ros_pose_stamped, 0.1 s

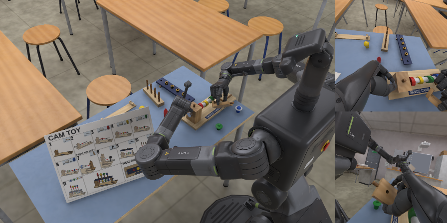R 417 -172 842, -53 58 -62, 3 74 67, 36, tips 15 12 124, 14 82 125, 6 45 63, -10 43 56, -22 42 51. L 489 -17 847, -17 -68 -71, -92 -14 36, 0, tips 15 -38 125, 16 -56 126, 6 -44 74, -10 -40 66, -21 -39 60. Base. Camera -191 741 1878, 52 -47 -72, -68 -74 0
right_pose: {position: {x: 0.4171, y: -0.1716, z: 0.8417}, orientation: {x: 0.084, y: -0.896, z: -0.348, w: 0.263}}
right_gripper: {position: 0.0365}
right_thumb: {thumb_x: 0.0145, thumb_y: 0.0118, thumb_z: 0.1244}
right_index: {index_x: 0.0145, index_y: 0.0816, index_z: 0.1253}
right_middle: {middle_x: 0.0065, middle_y: 0.0449, middle_z: 0.0625}
right_ring: {ring_x: -0.0100, ring_y: 0.0434, ring_z: 0.0558}
right_little: {little_x: -0.0217, little_y: 0.0418, little_z: 0.0510}
left_pose: {position: {x: 0.4887, y: -0.0170, z: 0.8471}, orientation: {x: 0.741, y: -0.553, z: 0.148, w: 0.351}}
left_gripper: {position: 0.0000}
left_thumb: {thumb_x: 0.0155, thumb_y: -0.0380, thumb_z: 0.1246}
left_index: {index_x: 0.0161, index_y: -0.0555, index_z: 0.1257}
left_middle: {middle_x: 0.0065, middle_y: -0.0435, middle_z: 0.0745}
left_ring: {ring_x: -0.0097, ring_y: -0.0403, ring_z: 0.0659}
left_little: {little_x: -0.0213, little_y: -0.0389, little_z: 0.0598}
base: {forward: 0.0000, left: 0.0000, turn_left: 0.000}

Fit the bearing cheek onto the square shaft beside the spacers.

right_pose: {position: {x: 0.4211, y: -0.1937, z: 0.8489}, orientation: {x: 0.014, y: -0.879, z: -0.372, w: 0.299}}
right_gripper: {position: 0.0211}
right_thumb: {thumb_x: 0.0155, thumb_y: 0.0261, thumb_z: 0.1229}
right_index: {index_x: 0.0156, index_y: 0.0682, index_z: 0.1242}
right_middle: {middle_x: 0.0065, middle_y: 0.0447, middle_z: 0.0632}
right_ring: {ring_x: -0.0102, ring_y: 0.0431, ring_z: 0.0556}
right_little: {little_x: -0.0210, little_y: 0.0409, little_z: 0.0518}
left_pose: {position: {x: 0.4885, y: -0.0179, z: 0.8471}, orientation: {x: 0.742, y: -0.552, z: 0.149, w: 0.351}}
left_gripper: {position: 0.0003}
left_thumb: {thumb_x: 0.0155, thumb_y: -0.0376, thumb_z: 0.1245}
left_index: {index_x: 0.0158, index_y: -0.0557, index_z: 0.1257}
left_middle: {middle_x: 0.0065, middle_y: -0.0435, middle_z: 0.0746}
left_ring: {ring_x: -0.0097, ring_y: -0.0405, ring_z: 0.0664}
left_little: {little_x: -0.0209, little_y: -0.0390, little_z: 0.0600}
base: {forward: -0.0002, left: 0.0000, turn_left: 0.000}
